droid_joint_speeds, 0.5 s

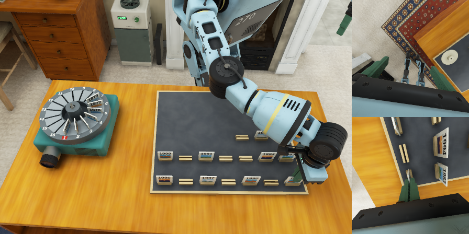R joints 102 27 -78 48 -102 89 -36, 658 -303 58, 0 -1 -100, -83 56 0, 2. L joints 125 37 -75 113 108 -106 81, 407 145 284, 0 0 -100, 0 -100 0, 110. Torso joints 437. Base. Camera 736 -804 818, -50 34 -80, 56 83 0

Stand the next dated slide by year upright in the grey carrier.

[0.11, 0.04, 0.02, 0.09, 0.03, 0.14, 0.04, 1.00, 0.00, 0.00, 0.00, 0.00, 0.00, 0.00, 0.00, 0.00, 0.000, 0.000, 0.000, 0.000]
